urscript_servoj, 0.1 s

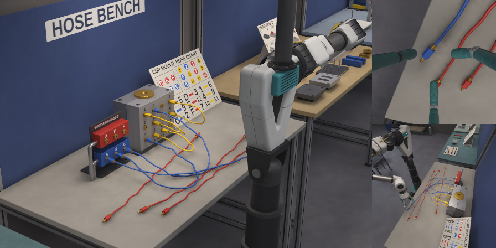R joints 51 99 -96 132 43 -61 54, 307 -539 66, 11 -25 -96, 99 -2 12, 60, tips 0 -36 199, 32 18 199, -32 18 200. Torso joints 499. Base. Camera -831 1565 1159, 54 -74 -40, -80 -60 0
servoj([0.8874, 1.7255, -1.6713, 2.2994, 0.7534, -1.0577, 0.9384])
rq_move(167)
set_thumb([0.000, -0.036, 0.199])
set_index([0.032, 0.018, 0.199])
set_middle([-0.032, 0.018, 0.200])
set_torso([0.499])
set_base([0.000, 0.000, 0.0000])

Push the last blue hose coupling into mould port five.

servoj([0.8858, 1.7240, -1.6737, 2.3010, 0.7456, -1.0599, 0.9477])
set_thumb([0.000, -0.037, 0.199])
